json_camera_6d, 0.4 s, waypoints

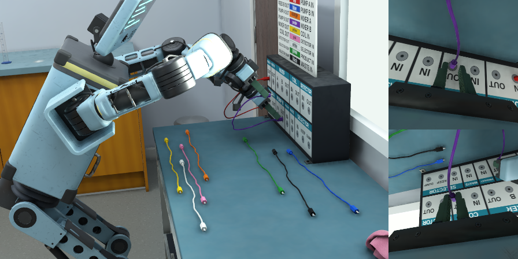R 227 -119 1814, 69 66 31, -14 -29 95, 13. L 297 -54 2035, 69 65 32, -14 -31 94, 24. Base. Camera 1540, -6 -95 -32
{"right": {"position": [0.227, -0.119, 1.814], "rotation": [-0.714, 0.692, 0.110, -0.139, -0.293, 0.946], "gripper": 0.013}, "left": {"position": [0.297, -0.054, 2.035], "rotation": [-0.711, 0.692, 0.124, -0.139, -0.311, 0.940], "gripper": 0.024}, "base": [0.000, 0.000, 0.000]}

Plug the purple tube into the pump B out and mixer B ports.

{"right": {"position": [0.240, -0.145, 1.918], "rotation": [-0.714, 0.690, 0.115, -0.139, -0.301, 0.943], "gripper": 0.000}, "left": {"position": [0.225, -0.173, 2.085], "rotation": [-0.707, 0.704, 0.068, -0.213, -0.303, 0.929], "gripper": 0.024}, "base": [0.000, 0.000, 0.000]}
